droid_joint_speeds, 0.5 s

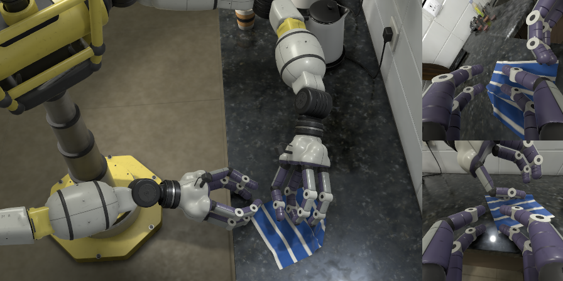R joints 84 13 -101 89 -148 19 -33, 806 271 904, 44 80 -40, 87 -48 0, 36, tips 30 -31 234, 29 31 234, -29 30 235, -29 -31 234. L joints 76 54 -80 84 114 -34 4, 955 326 947, 56 -66 -50, -75 -15 -65, 47, tips 29 36 234, 29 -36 235, -29 -36 234, -29 36 234. Torso joints 589. Camera 1476 -252 2420, -50 30 -81, 60 80 -7

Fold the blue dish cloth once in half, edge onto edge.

[0.00, 0.00, 0.00, 0.00, 0.00, 0.00, 0.00, 0.82, 0.000, 0.000, 0.000, 0.000, 0.000, 0.000, 0.000, 0.000, 0.000, 0.000, 0.000, 0.000, -0.04, -0.04, 0.04, -0.16, 0.30, -0.05, 0.30, 0.78, 0.000, 0.000, 0.000, 0.000, 0.002, 0.000, 0.000, 0.002, 0.000, 0.000, -0.002, 0.000, -0.002]
